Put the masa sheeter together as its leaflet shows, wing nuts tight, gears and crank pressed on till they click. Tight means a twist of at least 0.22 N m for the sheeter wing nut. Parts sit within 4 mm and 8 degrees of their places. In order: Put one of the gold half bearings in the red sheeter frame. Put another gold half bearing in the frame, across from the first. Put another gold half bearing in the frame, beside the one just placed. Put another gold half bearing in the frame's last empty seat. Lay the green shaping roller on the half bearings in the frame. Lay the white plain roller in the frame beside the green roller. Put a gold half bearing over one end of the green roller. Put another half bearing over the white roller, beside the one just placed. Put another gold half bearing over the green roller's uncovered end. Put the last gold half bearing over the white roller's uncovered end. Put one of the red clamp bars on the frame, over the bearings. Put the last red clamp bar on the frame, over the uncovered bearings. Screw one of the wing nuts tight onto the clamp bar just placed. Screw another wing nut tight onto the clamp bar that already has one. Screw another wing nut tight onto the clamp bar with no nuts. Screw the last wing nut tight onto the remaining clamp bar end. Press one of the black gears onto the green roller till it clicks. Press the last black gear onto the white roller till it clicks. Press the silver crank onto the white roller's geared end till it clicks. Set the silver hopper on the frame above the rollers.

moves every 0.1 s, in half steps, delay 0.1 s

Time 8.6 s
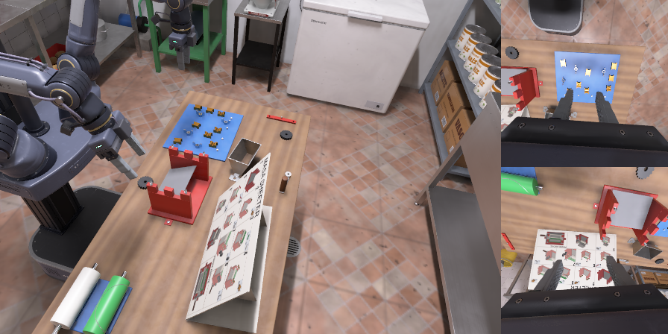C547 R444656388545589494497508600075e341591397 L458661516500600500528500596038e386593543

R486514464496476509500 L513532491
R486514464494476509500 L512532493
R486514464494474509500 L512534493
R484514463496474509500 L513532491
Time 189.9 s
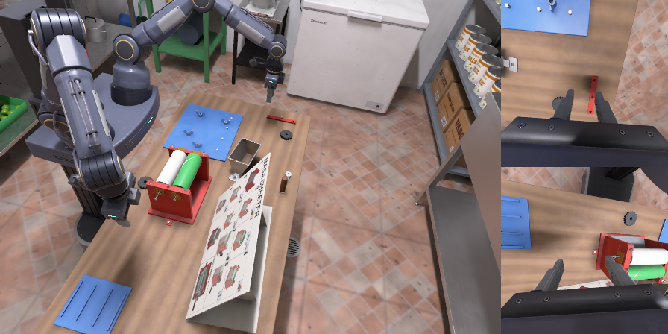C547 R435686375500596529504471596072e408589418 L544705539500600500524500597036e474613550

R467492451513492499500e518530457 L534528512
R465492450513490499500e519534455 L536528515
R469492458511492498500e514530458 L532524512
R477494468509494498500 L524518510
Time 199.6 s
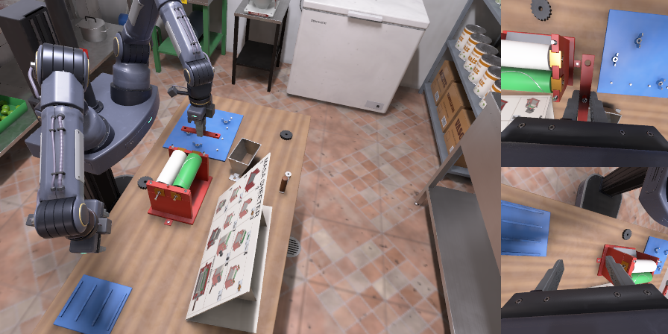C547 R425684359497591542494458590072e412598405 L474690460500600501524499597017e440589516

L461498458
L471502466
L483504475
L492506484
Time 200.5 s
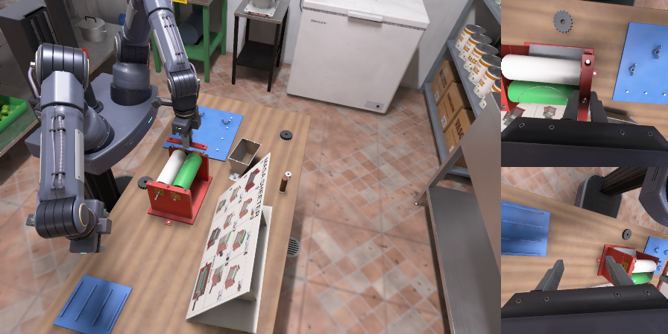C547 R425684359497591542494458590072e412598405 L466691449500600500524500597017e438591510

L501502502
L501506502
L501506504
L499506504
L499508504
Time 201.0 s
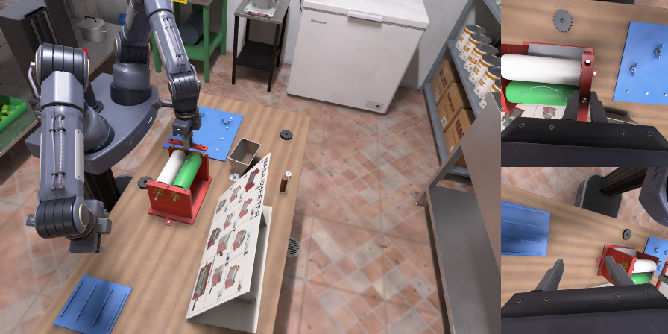C547 R425684359497591542494458590072e412598405 L467693449500600500524500597017e438592509

L499508504
L500506502
L498506501
L498508501
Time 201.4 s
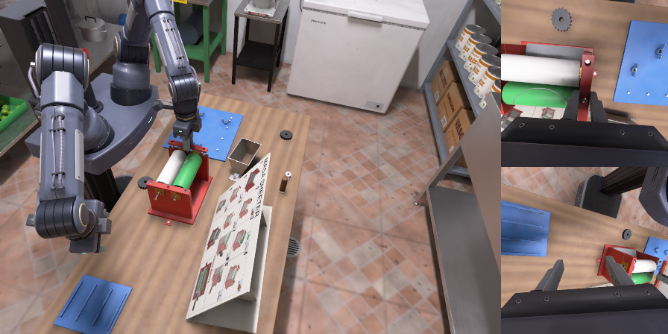C547 R425684359497591542494458590072e412598405 L467695449500600500524500597017e439593508

L497508503
L499508504
L499506504
L500506502
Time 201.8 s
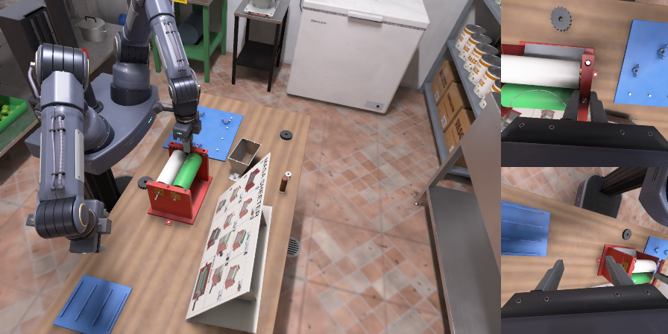C547 R425684359497591542494458590072e412598405 L467697449500600500524500597017e439593507

L498508501
L498508501
L500506502
L500498502
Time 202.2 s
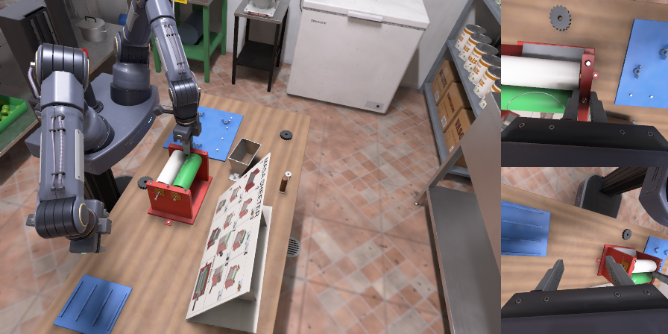C547 R425684359497591542494458590072e412598405 L467699449500600500524500597017e440594507

hold
hold
hold
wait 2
L500498502500502500515
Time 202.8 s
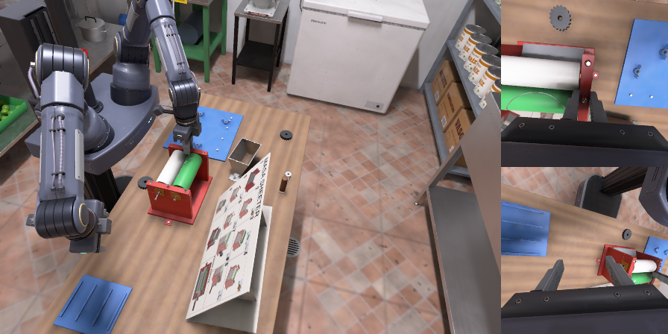C547 R425684359497591542494458590072e412598405 L467698449500600500524500597017e440594507

L500498502500502500508
hold
hold
hold
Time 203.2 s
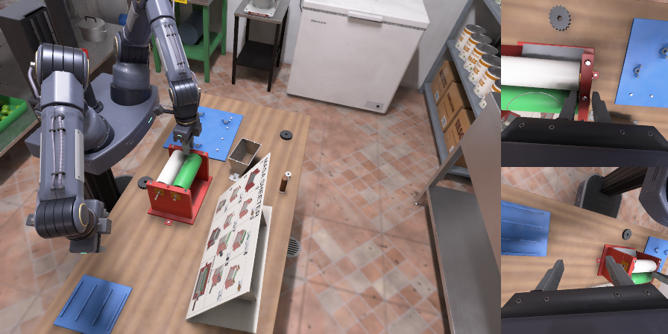C547 R425684359497591542494458590072e412598405 L467698449500600501525500597025e440594507

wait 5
L499500504
hold
hold
L499488504
L499476504500498500527
L499468506498496500500
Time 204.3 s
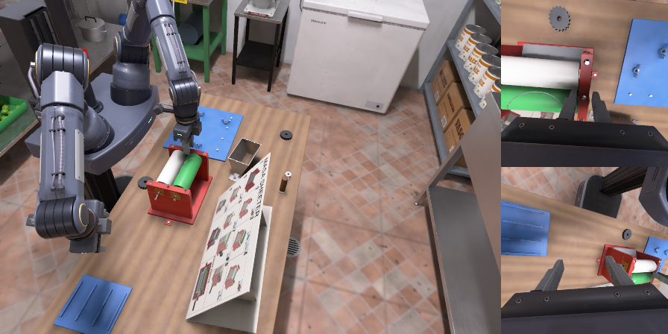C547 R425684359497591542494458590072e412598405 L467696449500600500525500597025e439593508

L497468512498492500500
L499478520500482500500
L500488525500472500500
L501494529500466500500
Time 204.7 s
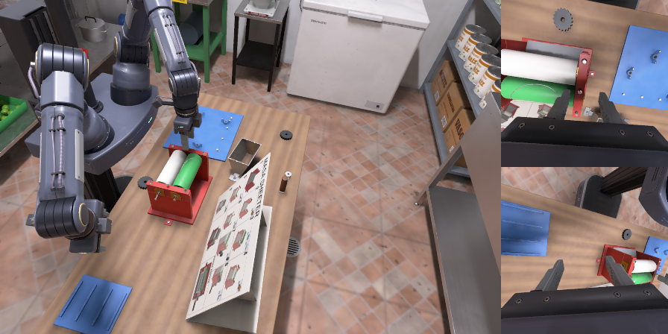C547 R425684359497591542494458590072e412598405 L467692453500600500512500599052e437590512

L503498532500466500500
L502502533500464500500
L500502533500464500500
L500500533500466500500
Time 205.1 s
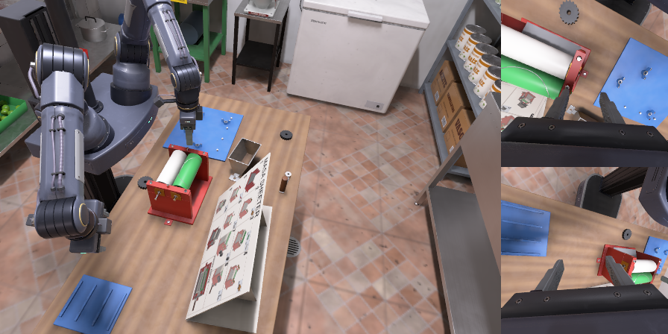C547 R425684359497591542494458590072e412598405 L467692459500600500485500599052e435587515

L501500531500466500500
L501500531500466500500
L502502533500466500500
L502500533500466500500
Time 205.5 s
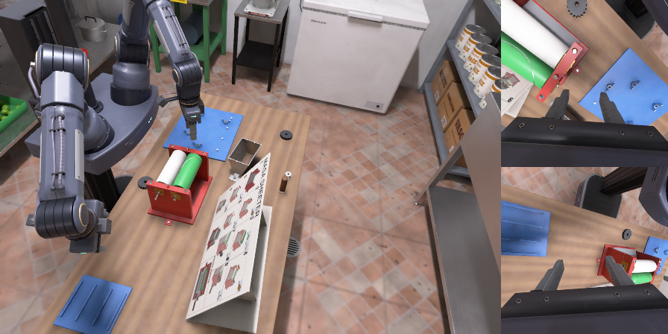C547 R425684359497591542494458590072e412598405 L468692466500600500460500592052e432586517

L502500533500464500500
L500500533500464500500
L500502533500466500500
L500502533500466500500
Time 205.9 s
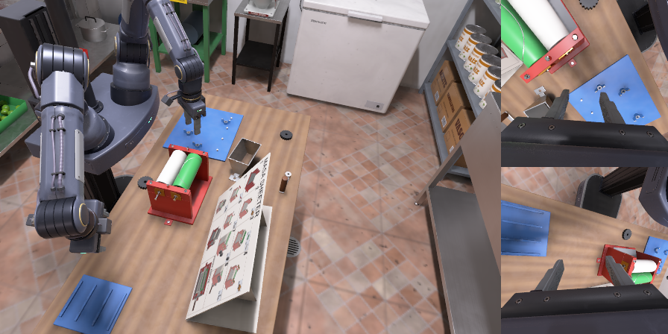C547 R425684359497591542494458590072e412598405 L468693473500600500437500578052e430584520

L500502533500466500500
L500510533500466500500
L501520531500468500500
L501536531500468500500
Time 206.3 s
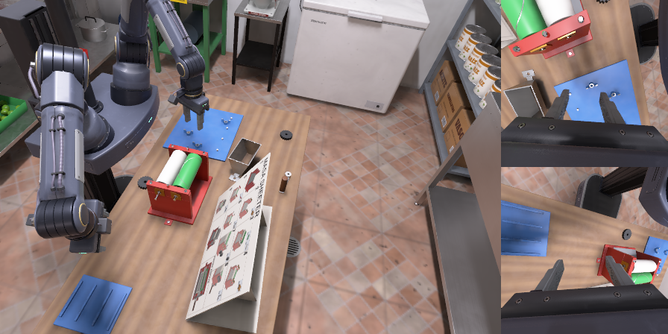C547 R425684359497591542494458590072e412598405 L469695479500600500420500560052e429583521

L499550529500470498500
L502556527500470498500
L501560529500472500500
L500562527500472500500
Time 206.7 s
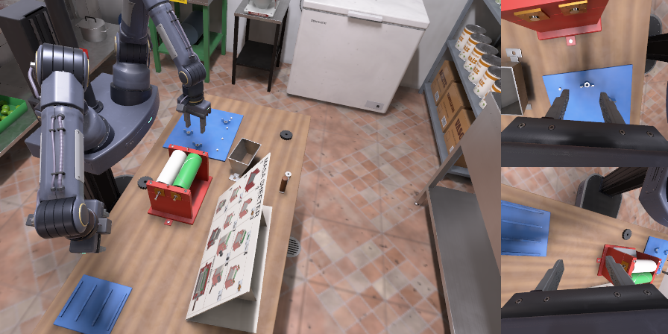C547 R425684359497591542494458590072e412598405 L469707485500600500408500540052e432586515

L500564525500472500500
L500566518500482500500
L499564512
L499556506
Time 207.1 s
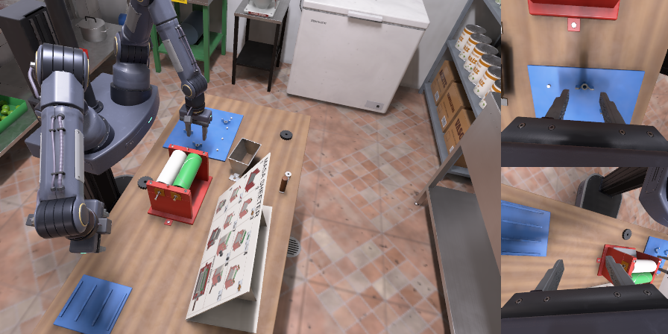C547 R425684359497591542494458590072e412598405 L469722488500600500404500527052e440593508

L499546504
L500532502
L500522502498500500500
hold
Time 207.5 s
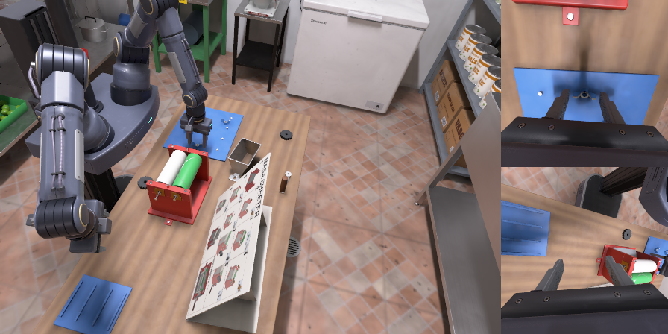C547 R425684359497591542494458590072e412598405 L469730488500600500404500528052e445598504

L497502503
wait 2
L500498502500500500460
L500498502500500500460
L500498502500500500460
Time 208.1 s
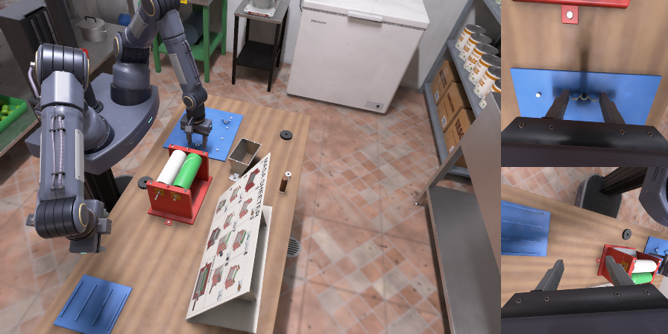C547 R425684359497591542494458590072e412598405 L469730489500600500404500528052e445598504

hold
L500500502500500500460
L500500502500500500490
L498500501500500500490
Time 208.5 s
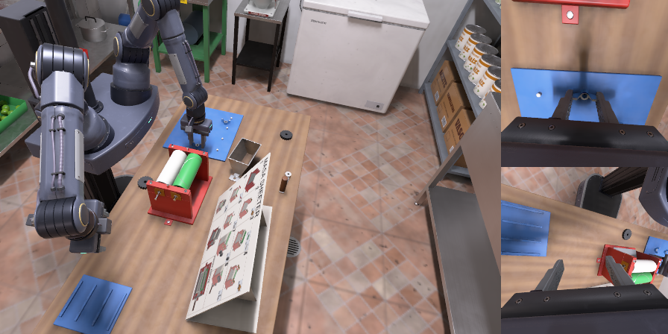C547 R425684359497591542494458590072e412598405 L469730489500600500404500528039e445598504

L498500501500500500490
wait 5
L500488502
L500476502
L500464502
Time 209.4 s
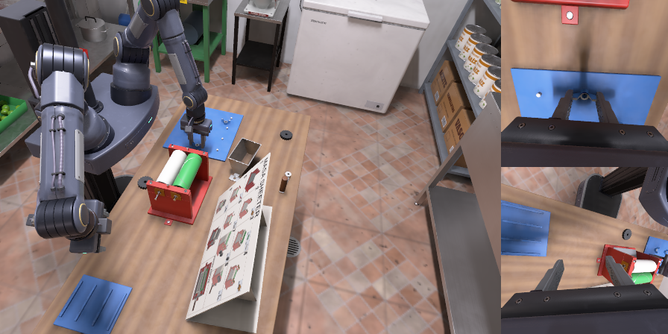C547 R425684359497591542494458590072e412598405 L469728488500600500404500528039e443597505

L499454504
L498442501
L498438501
L500436500
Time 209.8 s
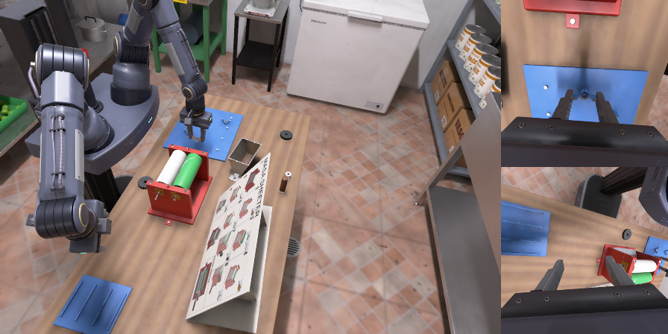C547 R425684359497591542494458590072e412598405 L469718489500600500404500528039e436590511

L500438500
L498440500
L497440497500498500500
L491448487500492500500
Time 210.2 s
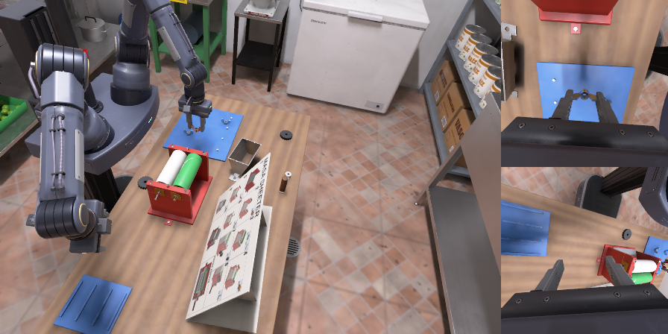C547 R425684359497591542494458590072e412598405 L469705488500600500404500527039e429584518

L486454474500488500500
L482458465500484500500
L479462460500480500500
L477464458500478500500
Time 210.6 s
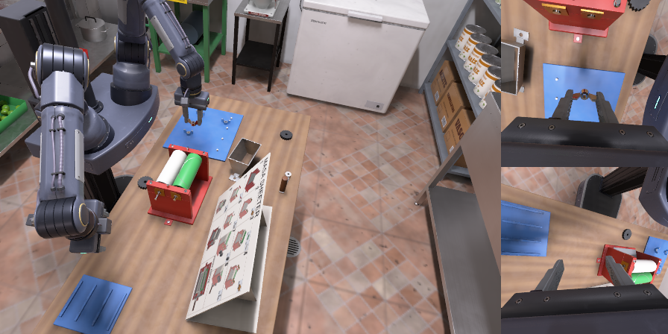C547 R425684359497591542494458590072e412598405 L466695482500600500402500518039e421582518

L477468458500478500500
L476476455500482500500
L474482453500484500500e484504480
L473488448500486500500
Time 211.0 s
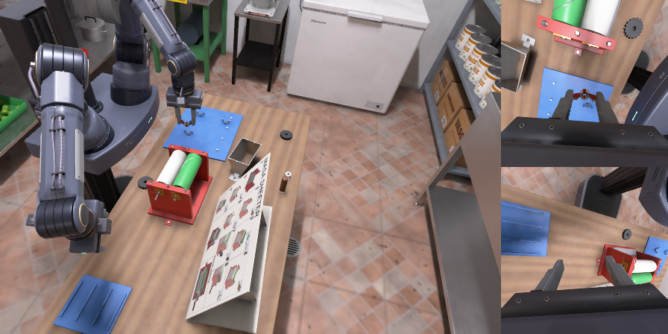C547 R425684359497591542494458590072e412598405 L461689471500600500400500503039e416582514

L474496446498488500500
L474504446498490500500
L473508448500490500500
L479510460500492500500
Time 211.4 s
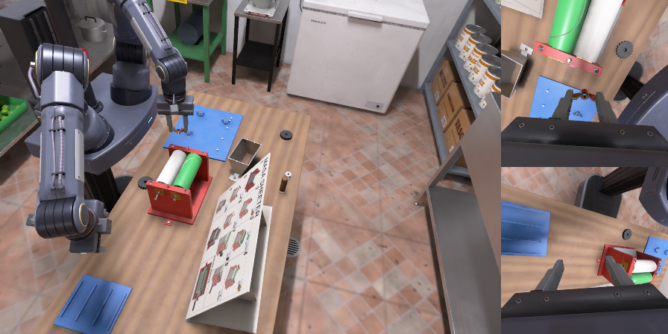C547 R425684359497591542494458590072e412598405 L456689460500600500400500494039e413585507

L483512467
L490512481
L494512490
L499508498
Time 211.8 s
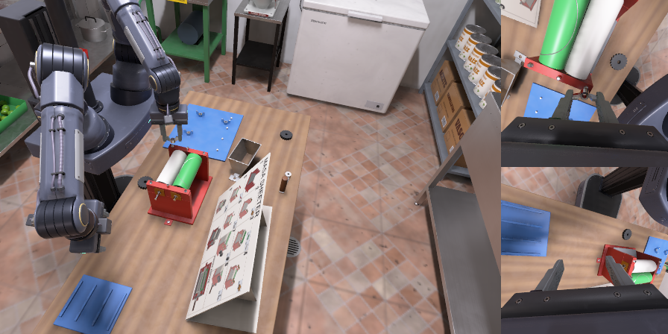C547 R425684359497591542494458590072e412598405 L453691453500600500400500491039e412588502

L500502500
hold
hold
L497498503
L497500505
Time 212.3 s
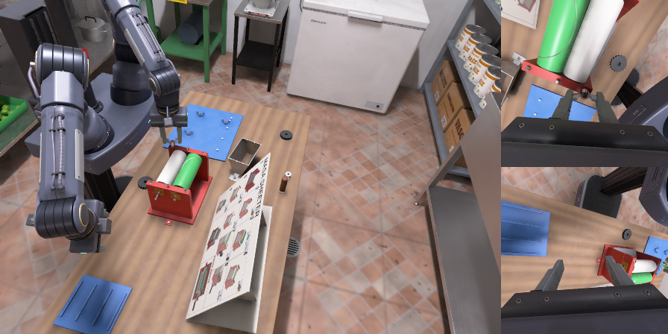C547 R425684359497591542494458590072e412598405 L453692452500600500400500491039e412588502

L495502505
L495502505
hold
L499502504
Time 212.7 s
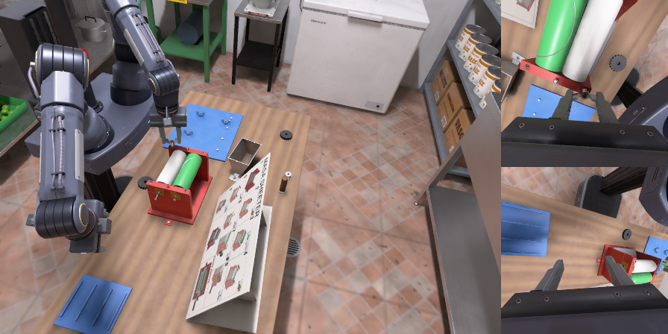C547 R425684359497591542494458590072e412598405 L452693453500600500400500491039e412588502

L499504504
hold
L498502501
L498502501
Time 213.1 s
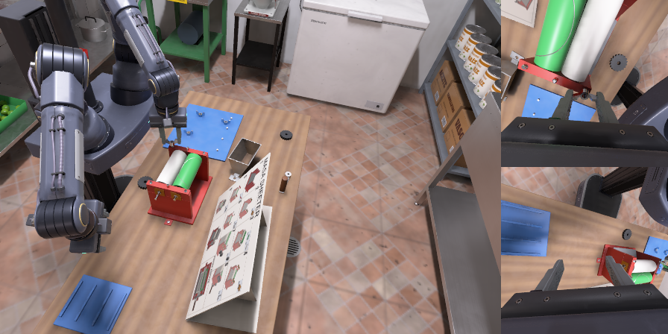C547 R425684359497591542494458590072e412598405 L452694453500600500400500491039e412588501

hold
L498498501
hold
hold
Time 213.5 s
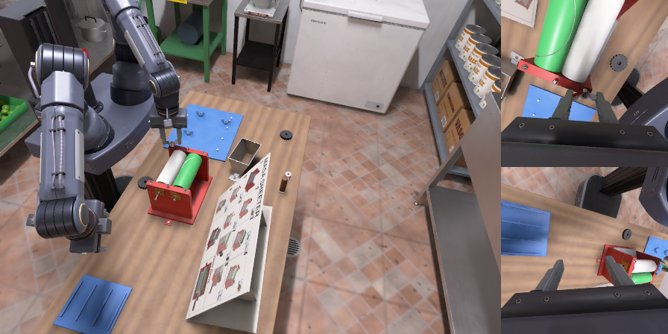C547 R425684359497591542494458590072e412598405 L453694453500600500400500491039e412588501

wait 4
L495498503500512500500
L495500503500532500500
L495502503500558500500
L495502503500580500500
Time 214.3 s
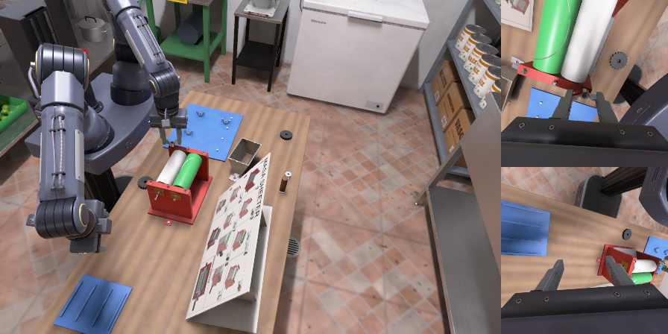C547 R425684359497591542494458590072e412598405 L453694453500600500400500507039e415588503

L495504503500592500500
L495502503500594500500
L495502503500596502500
L495502503500596502500
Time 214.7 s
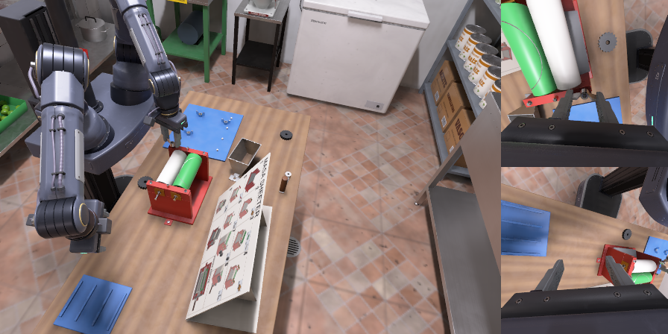C547 R425684359497591542494458590072e412598405 L453694453500600500426500567039e422587507

L493502502500594502500
L493500502500596502500
L493500502500594502500
L493502504501596502500
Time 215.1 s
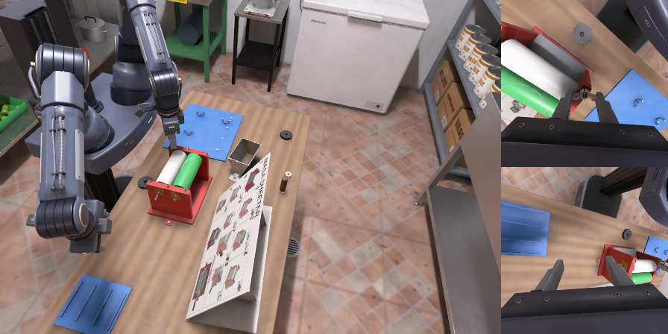C547 R425684359497591542494458590072e412598405 L453694453501600500487500599039e429587510

L493502504502596500500
L493502504502598500500
L493500504501598502500
L495502505501596502500
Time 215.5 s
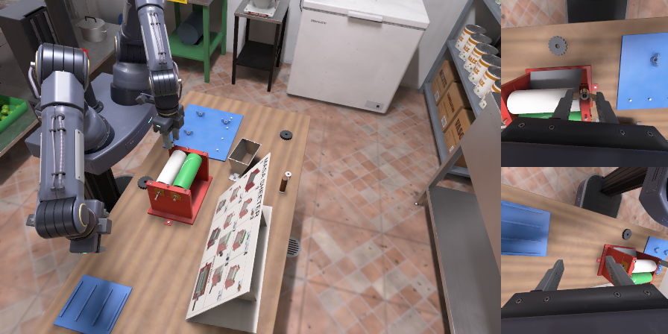C547 R425684359497591542494458590072e412598405 L453694453501600500555500584039e436588514

L495502505502594500500
L495502505502596500500
L494502507502598500500
L494502507502596500500
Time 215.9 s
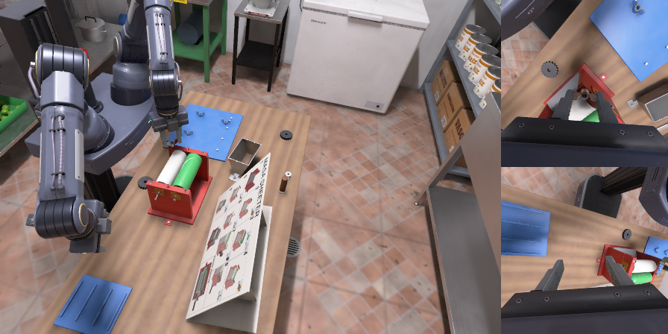C547 R425684359497591542494458590072e412598405 L453694452500600499596500529039e442590517

L494502507502596500500
L494502507502596500500
L497502505502596500500
L497502505502596500500
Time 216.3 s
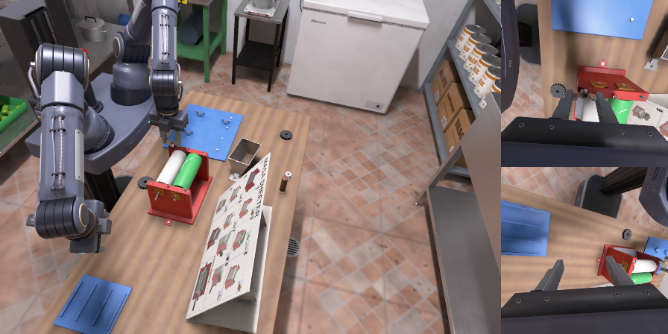C547 R425684359497591542494458590072e412598405 L453694452500600499591500460039e449593519

L497502505502594499500
L497502505502594499500
L497502505500596500500
L497502505500598500500
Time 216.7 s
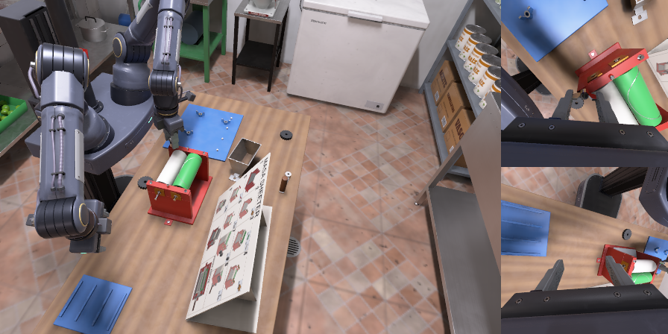C547 R425684359497591542494458590072e412598405 L453694453501600500544500410039e455597521

L497502505500594500500
L497502505500596500500
L497500503502596500500
L497502503502596500500
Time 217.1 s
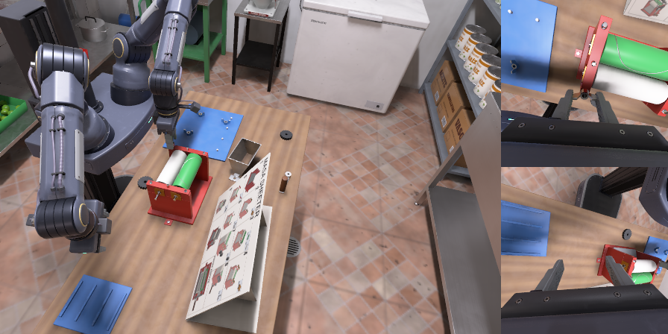C547 R425684359497591542494458590072e412598405 L452694453501600500475500403039e460601523

L497502503500594500500
L497500503500596500500
L497500503502596500500
L497502503500592500500
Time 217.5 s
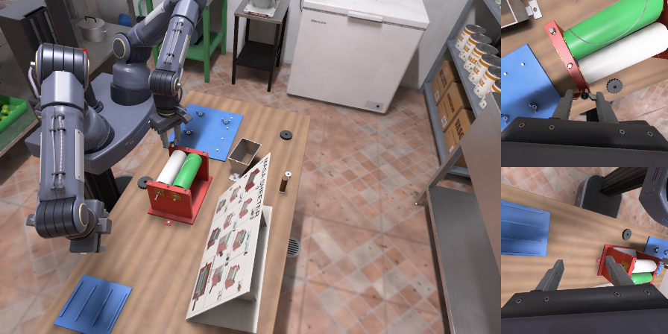C547 R425684359497591542494458590072e412598405 L453694453500600499419500442039e465606524

L497502503500578500500
L497502503500556500500
L495500503500532500500
L495500503500512500500
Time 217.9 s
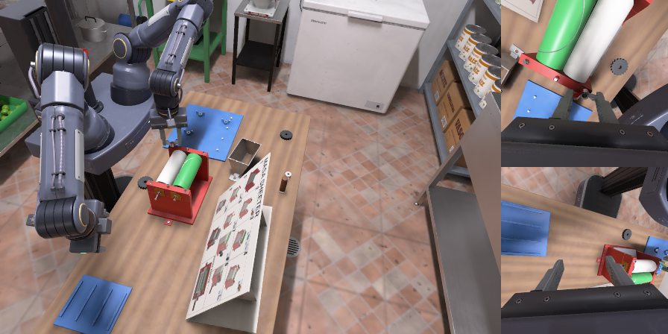C547 R425684359497591542494458590072e412598405 L453694453500600499401500488039e468609525

hold
hold
L498498501500500500500
hold
hold
hold
L500498502
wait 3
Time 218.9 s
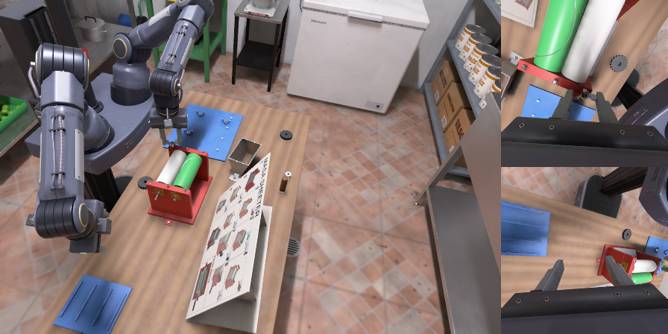C547 R425684359497591542494458590072e412598405 L453694453500600500400500490039e468609525

L500498502500500500515
L500498502500500500510
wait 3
L497500503
L497500503500496500500
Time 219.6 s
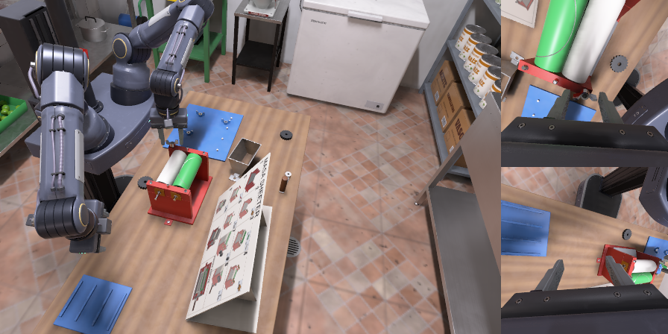C547 R425684359497591542494458590072e412598405 L453694453500600500400500490049e468609525

L497500503500476500500
L497500503500452500500
L495500503500426500500
L498500501500406500500
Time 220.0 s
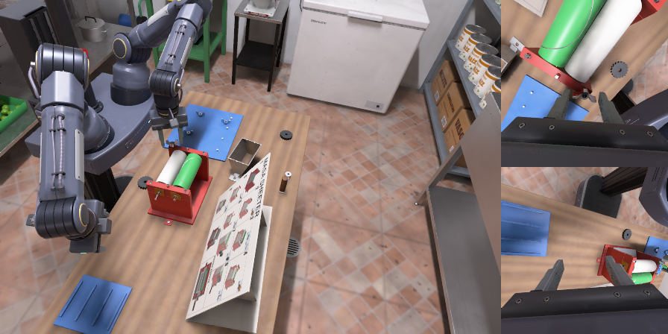C547 R425684359497591542494458590072e412598405 L452695453500600500409500457049e466606524

L500498502500398500500
L500498502500396500500
L500498502500396500500
L498498501500394500500
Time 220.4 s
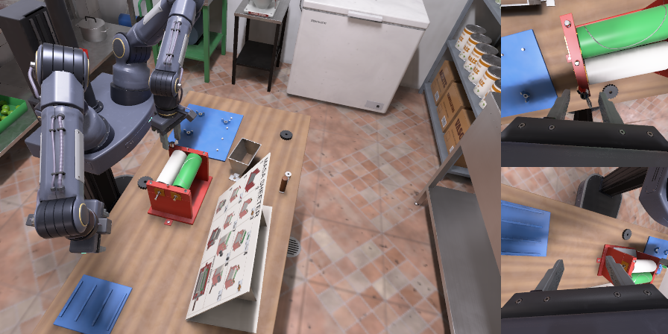C547 R425684359497591542494458590072e412598405 L452695453500600500465500406049e460601523

L498498501500396498500
L499500504500394498500
L499500504500398500500
L500498502500396500500
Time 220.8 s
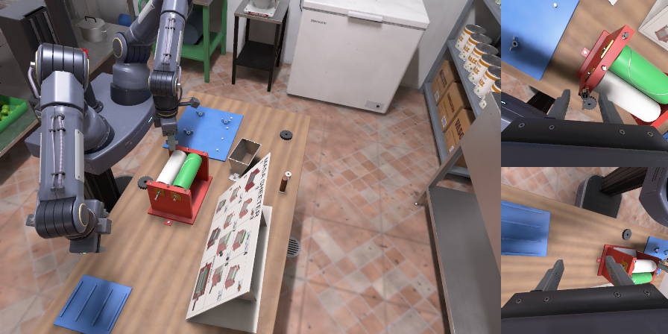C547 R425684359497591542494458590072e412598405 L452695453500600500541500409049e453596520

L500498502500394500500
L497498503498396500500
L497498503500396500500
L500498502500396500500
